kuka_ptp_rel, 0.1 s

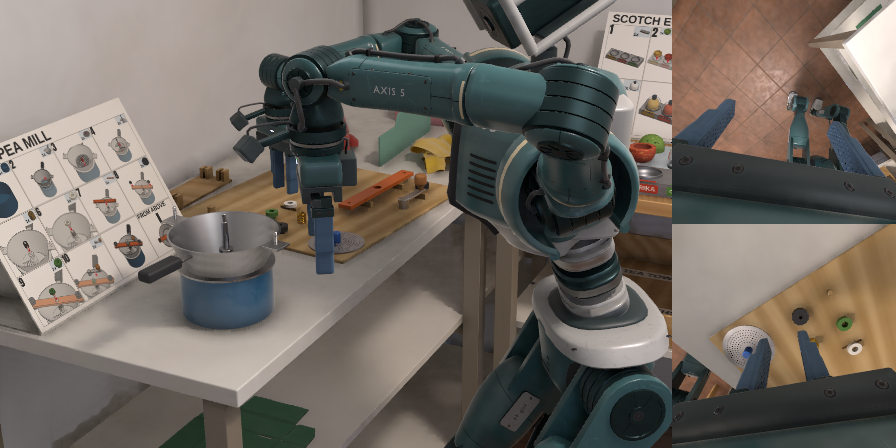R joints 116 77 -114 111 -85 89 1, 395 -382 973, 0 0 -100, 53 -85 0, 33. L joints -20 127 37 108 127 -90 37, 382 303 1136, 0 0 -100, 0 -100 0, 110. Torso joints 380. Base. Camera 469 1555 1658, -8 -93 -37, -100 9 -3

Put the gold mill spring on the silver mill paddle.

R: PTP_REL {A1 -0.56, A2 2.58, A3 0.05, A4 -0.46, A5 -1.17, A6 -0.05, A7 -3.53}
